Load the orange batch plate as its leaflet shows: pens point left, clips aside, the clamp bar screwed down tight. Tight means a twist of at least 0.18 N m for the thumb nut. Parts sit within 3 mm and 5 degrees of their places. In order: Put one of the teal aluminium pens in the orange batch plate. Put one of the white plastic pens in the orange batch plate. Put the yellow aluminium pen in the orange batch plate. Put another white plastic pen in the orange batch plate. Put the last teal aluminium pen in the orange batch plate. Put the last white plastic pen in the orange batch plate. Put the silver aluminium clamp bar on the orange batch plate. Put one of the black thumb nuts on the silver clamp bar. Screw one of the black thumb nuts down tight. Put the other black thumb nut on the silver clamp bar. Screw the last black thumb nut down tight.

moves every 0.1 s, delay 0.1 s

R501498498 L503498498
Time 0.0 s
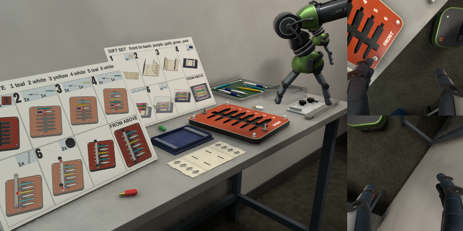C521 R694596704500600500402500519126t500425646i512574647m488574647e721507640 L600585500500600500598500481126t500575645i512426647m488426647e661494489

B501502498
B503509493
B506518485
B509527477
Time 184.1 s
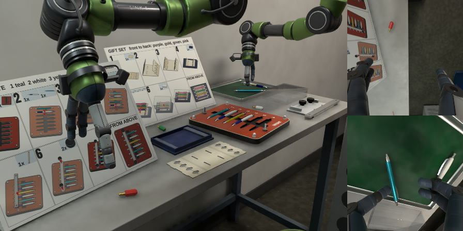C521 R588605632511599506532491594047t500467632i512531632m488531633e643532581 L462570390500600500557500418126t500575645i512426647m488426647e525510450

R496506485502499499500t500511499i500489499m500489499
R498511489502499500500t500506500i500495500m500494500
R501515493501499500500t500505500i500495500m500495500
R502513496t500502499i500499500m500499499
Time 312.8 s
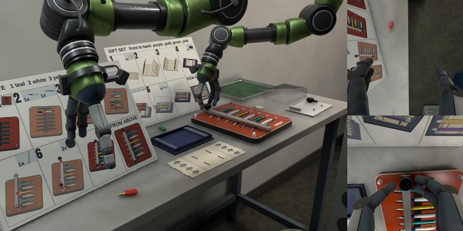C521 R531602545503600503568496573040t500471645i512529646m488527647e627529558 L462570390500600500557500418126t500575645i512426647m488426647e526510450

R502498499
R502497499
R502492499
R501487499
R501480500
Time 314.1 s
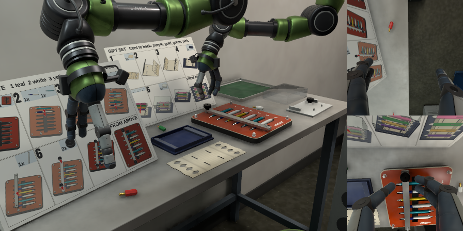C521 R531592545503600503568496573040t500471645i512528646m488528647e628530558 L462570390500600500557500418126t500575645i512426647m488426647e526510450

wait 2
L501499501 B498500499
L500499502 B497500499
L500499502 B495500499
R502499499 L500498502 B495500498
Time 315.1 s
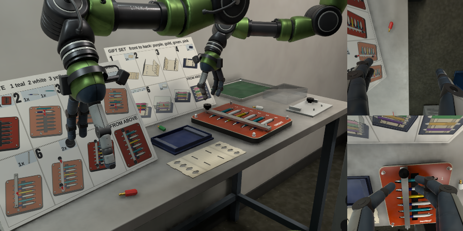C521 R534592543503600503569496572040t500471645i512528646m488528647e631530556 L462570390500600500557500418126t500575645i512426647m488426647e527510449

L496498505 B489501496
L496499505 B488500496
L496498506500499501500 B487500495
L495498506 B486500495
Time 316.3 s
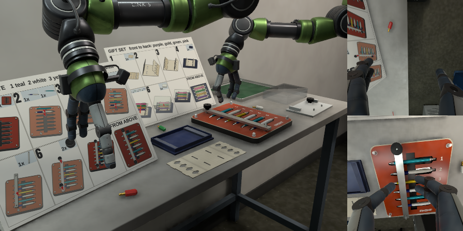C521 R547592533503600503572496569040t500471645i512528646m488528647e644530542 L463570389501600500557499418126t500575645i512426647m488426647e530506441

L493498508500498501500 B482501494
L493498508 B482501494
L493498507 B482501494
L493499508500498500500 B482501494
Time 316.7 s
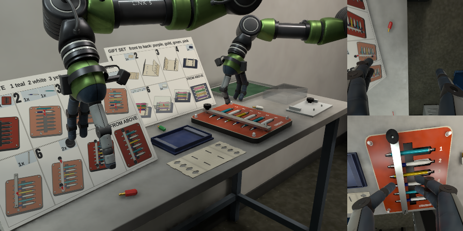C521 R552592529503600503573496568040t500471645i512528646m488528647e649530537 L462570389500600500557500418126t500575645i512426647m488426647e532504438

L493499508 B483501494
L493499508 B483500494
L493499508500499500500 B483500494
L494499508 B484500494
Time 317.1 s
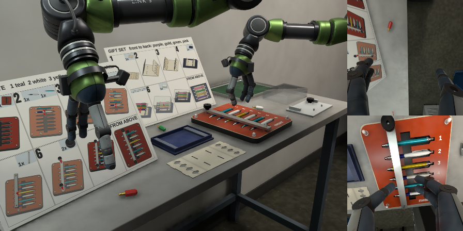C521 R557592525503600503574496567040t500471645i512528646m488528647e654530531 L462570389501600500557499418126t500575645i512426647m488426647e532501435

L495497507500498501500 B485501495
L495498507 B485501495
L495499507 B486501495
L495499506501499500500 B487500496
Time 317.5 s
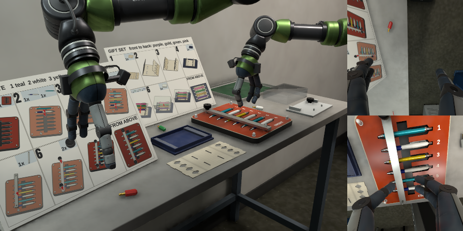C521 R561592522503600503576496565040t500471645i512528646m488528647e659530526 L462570389500600500557500418126t500575645i512426647m488426647e533498432

L496498506500499500500 B488500496
L497498506 B489500496
L497498505500499500500 B490500496
L497498504 B491500497
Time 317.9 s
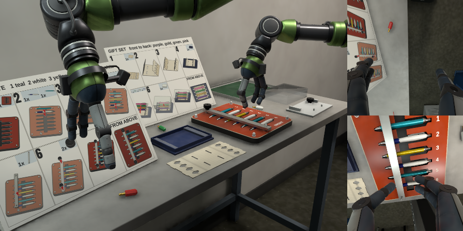C521 R565592519503600503576496565040t500471645i512528646m488528647e663530522 L462570390500600500557500418126t500575645i512426647m488426647e533496430

L498498503500499500500 B492500497
L499499503 B493501498
L499498503 B494501498
B495500499
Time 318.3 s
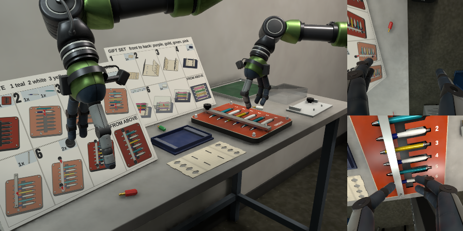C521 R567592517503600503577496564040t500471645i512528646m488528647e665530519 L462570389500600500557500418126t500575645i512426647m488426647e533493428

L501499502
B498500500
hold
hold
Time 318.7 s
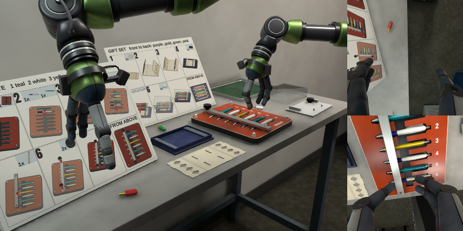C521 R568592516503600503577496564040t500471645i512528646m488528647e666530518 L462570389500600500557499418126t500575645i512426647m488426647e533491428

hold
R496500502500501501500t500497500i500503500m500503500
R491500505499503502500t500488500i500511500m500512500
R481500509498505503500t500485500i500514500m500515500
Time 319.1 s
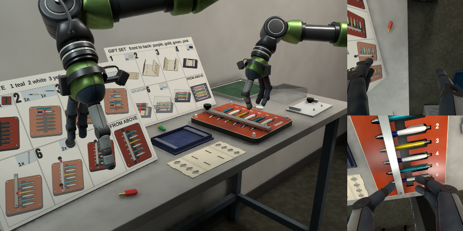C521 R567592516503600503577496564043t500470645i512530646m488529647e666530517 L462570389500600500557500418126t500575645i512426647m488426647e533491428

R474501512497507504500
R468502515496508506500t500494500
R466504517496509507500
R467506518496511508500
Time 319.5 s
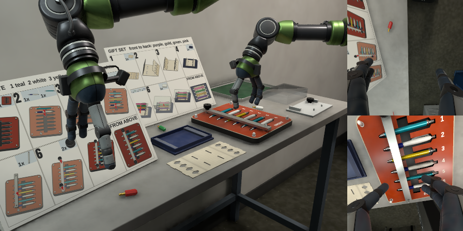C521 R559593520499600499581501558069t500456645i512542646m488542647e660528519 L462570389500600500557500418126t500575645i512426647m488426647e533491428

R469509517495512508500
R475514517495512508500
R480518516495511508500
R488521513497509506500
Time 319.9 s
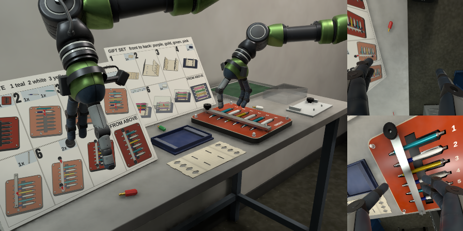C521 R549596525490599495587511547070t500456645i512542646m488543647e654524522 L462570389500600500557500418126t500575645i512426647m488426647e533491428

R492519509498506505500
R497514505
hold
hold
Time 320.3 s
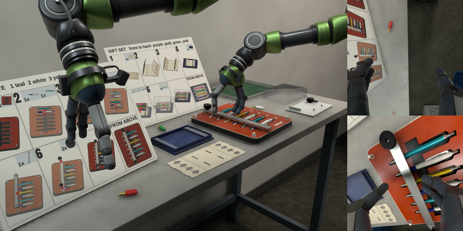C521 R545602528485599493590516541070t500456645i512542646m488543647e651522524 L462570389500600500557499418126t500575645i512426647m488426647e533491428

hold
hold
R503503499
R503507499
R502509499
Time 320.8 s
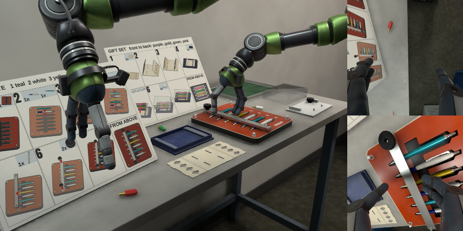C521 R545603528485599493590516541070t500456645i512542646m488543647e650522524 L462570389500600500557500418126t500575645i512426647m488426647e533491428

R501508499
R501506499
hold
R502501500
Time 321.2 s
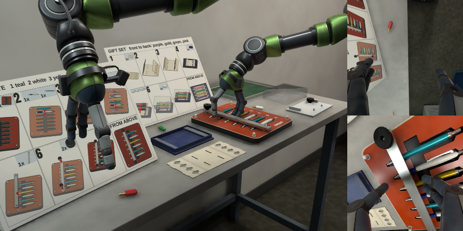C521 R545606528485599493590516541070t500456645i512542646m488543647e649521524 L462570389500600500557499418126t500575645i512426647m488426647e533491428

R502500500
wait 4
Ri500501501
R502500500
hold
R503500500
R504500500i500502500
hold
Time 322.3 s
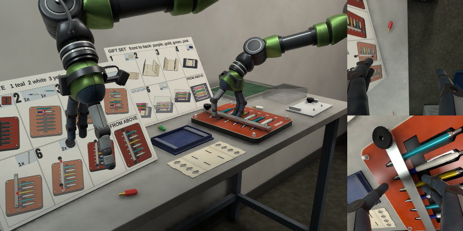C521 R546606528485599493590516541070t500456645i512542647m488543647e649521524 L462570389500600500557500418126t500575645i512426647m488426647e533491428

R504500500
hold
hold
Ri500503500
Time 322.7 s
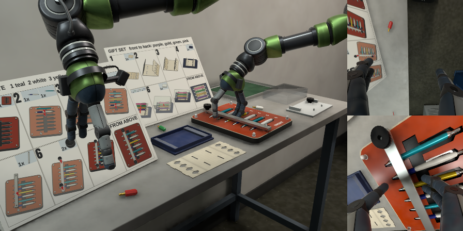C521 R546606528485599493590516541069t500456645i512542647m488543647e649521524 L462570389500600500557500418126t500575645i512426647m488426647e533491428

hold
Ri500504499
R502499500
R502496500
R502492501i500504500
R502485501
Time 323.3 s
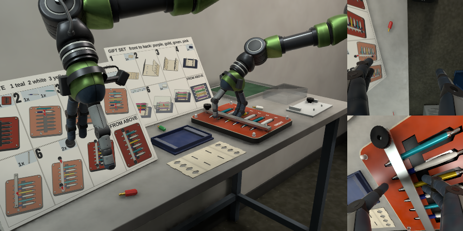C521 R546606528485599493590516541070t500456645i512543646m488543647e650521524 L462570389500600500557499418126t500575645i512426647m488426647e533491428

R502479502500499500500i500501501
R504476505501493499500i500498500
R507478510502485497500i500497500
R510484513502479496500
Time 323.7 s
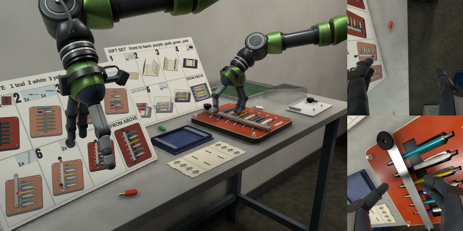C521 R547601529485599493589516542071t500456645i512545647m488543647e652523524 L462570389500600500557500418126t500575645i512426647m488426647e533491428

R510489514503476495500
R510494514503475495500
R511496514504475495500
R512496513504475495500
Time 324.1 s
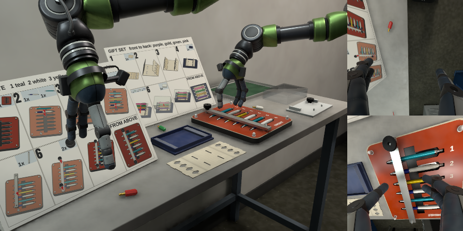C521 R549597533491599494577511562070t500456645i512543646m488543647e649520527 L462570389500600500557499418126t500575645i512426647m488426647e533491428

R513496513504475495500
R513495513504474496500
R514497513504474496500
R513497514505475497500
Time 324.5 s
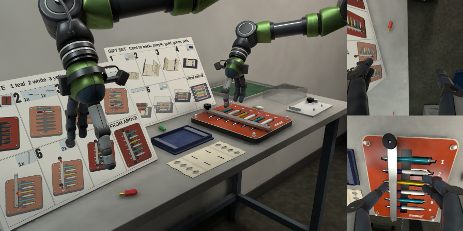C521 R553597537498600497558504581070t500456645i512543646m488543647e645517530 L462570389500600500557500418126t500575645i512426647m488426647e533491427

R514498514505475497500
R514498513505475498500
R514498513506474498500
R514498513506475498500
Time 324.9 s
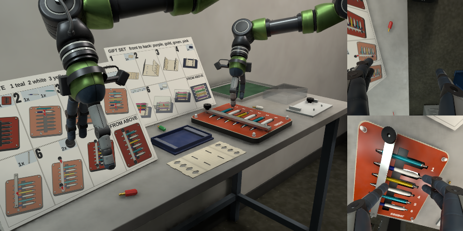C521 R557596542501600502534498594070t500456645i512543646m488543647e642514533 L462570389500600500557499418126t500575645i512426647m488426647e533491427

R513498514506475498500
R513499514506475499500
R514500513506475499500
R516501513507475500500
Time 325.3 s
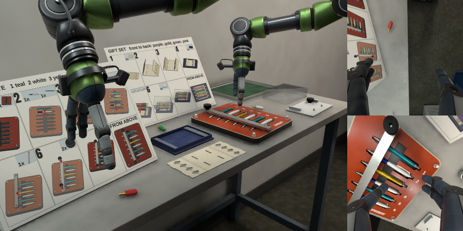C521 R560596546501600509507491599070t500456645i512543646m488543647e640512534 L462570389500600500557500418126t500575645i512426647m488426647e533491427

R517500514507475500500
R517499515507475501500
R517498515506475501500
R517499514506475501500
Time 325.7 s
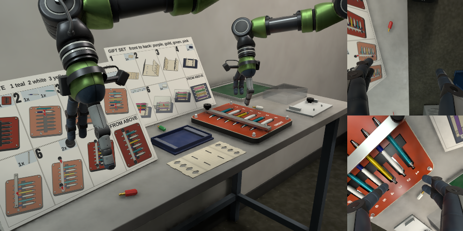C521 R564596551497599516480484597070t500456645i512543646m488543647e642514533 L462570389500600500557499418126t500575645i512426647m488426647e533491427

R518499514506475502500
R519499514505475502500
R521499514505474502500
R521498515504474502500
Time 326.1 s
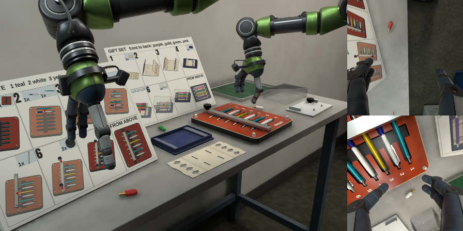C521 R569596556490597520455478587070t500456645i512543646m488543647e647518532 L462570389500600500557499418126t500575645i512426647m488426647e533491427

R521498516503474502500
R522498517502475502500
R523499517502474501500
R524500517501474500500
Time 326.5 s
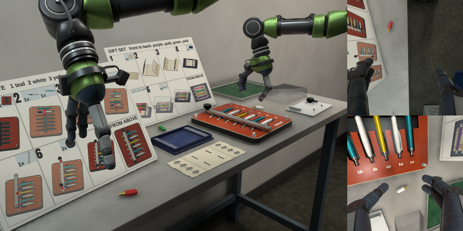C521 R575596560482596520434474570070t500456645i512543646m488543647e654523532 L462570389500600500557500418126t500575645i512426647m488426647e533491427

R525501517501474500500
R526500516500474499500
R526500515500474499500
R526499515500474499500
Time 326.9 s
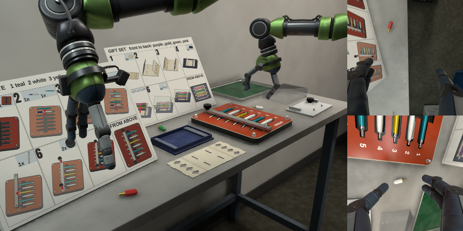C521 R582596566477596514417473549070t500456645i512543646m488543647e660526532 L462570389500600500557500418126t500575645i512426647m488426647e533491427

R527500516500475499500
R529499518500475499500
R532500519500475498500
R538500521500474498500
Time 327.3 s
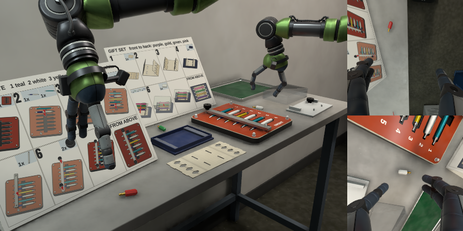C521 R590596570475596507407474524070t500456645i512543646m488543647e665528532 L462570389500600500557500418126t500575645i512426647m488426647e533491427

R545501522500475497500
R552500524500479496500
R558500524500483495500
R563500521501487493500
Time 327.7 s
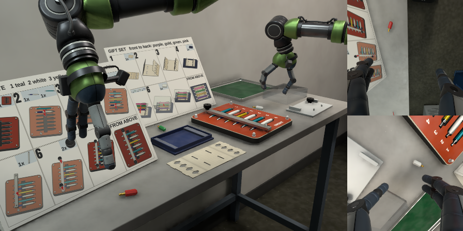C521 R603596577476597500403476499070t500456645i512543646m488543647e673531531 L462570389500600500557500418126t500575645i512426647m488426647e533491427

R566502518501491492500
R566504513501494491500
R563507510501498490500
R556512505502502491500
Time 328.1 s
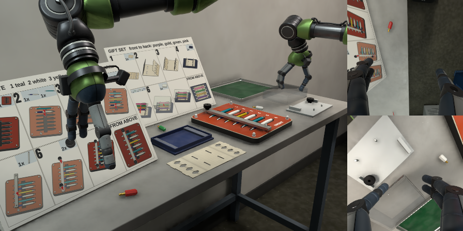C521 R622597583483599498402483487070t500456645i512543646m488543647e682534528 L462570389500600500557500418126t500575645i512426647m488426647e532491427

R548516501502506491500
R536516500501506494500
R526513500
R516508500
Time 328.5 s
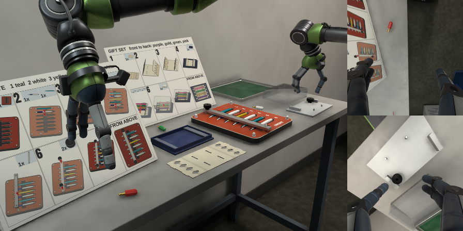C521 R638601584492600500401492490070t500456645i512543646m488543647e688535525 L462570389500600500557500418126t500575645i512426647m488426647e532491427

R509504500
hold
hold
hold
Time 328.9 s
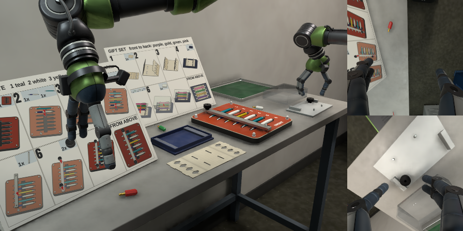C521 R642603584494600500401494492070t500456645i512543646m488543647e690535524 L462570389500600500557500418126t500575645i512426647m488426647e532491427

hold
hold
R501500500
R501501500
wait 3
R501499500500489500500t500505500i500496500m500496500
R500499501500476500500t500512500i500488500m500488500
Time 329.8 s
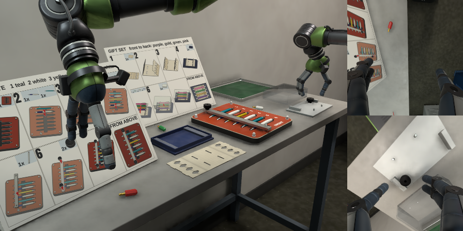C521 R642603584494600500401494492070t500456645i512543646m488543647e690535524 L462570389500600500557500418126t500575645i512426647m488426647e532491427

R500500501500461500500t500512500i500488500m500488500
R500501501500450500500t500512500i500488500m500488500
R500501500500443500500t500501500i500499500m500499500
R500500500501439500500t500507499i500495499m500495499
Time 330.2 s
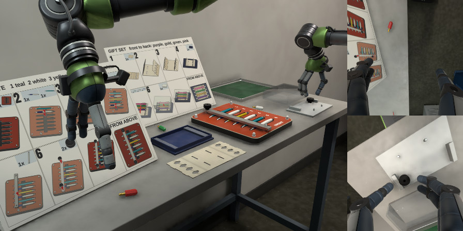C521 R641604585494600497409493460047t500468645i512532646m488532647e692536521 L462570389500600500557499418126t500575645i512426647m488426647e532491427

R500500500501438500500t500503500i500497500m500496500
R500500500502438500500t500504500i500495500m500495500
R500500501501438500500t500502500i500496500m500496500
R501501501501439500500t500504499m500497499
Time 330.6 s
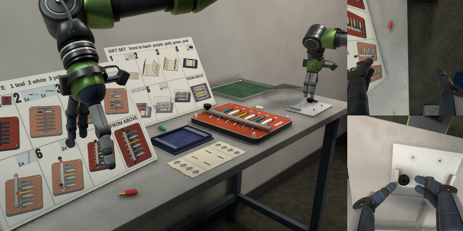C521 R641604585497600494452493412038t500473645i512528646m488527647e698536516 L462570389500600500557500418126t500575645i512426647m488426647e532491427

R501501501501440501500t500512497i500492498m500491498
R500500501502443501500t500502500i500499500m500498500
R500500501502452501500t500505499i500495499m500495499
R500499502502462501500t500494502i500502501m500503501
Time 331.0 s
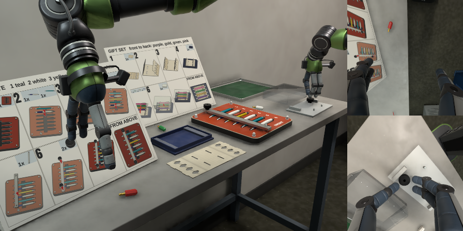C521 R641604585501600493515493401024t500480643i512522645m488521645e703536510 L462570389500600500557500418126t500575645i512426647m488426647e532491427

R501500501501476501500i500502501m500503501
hold
hold
hold
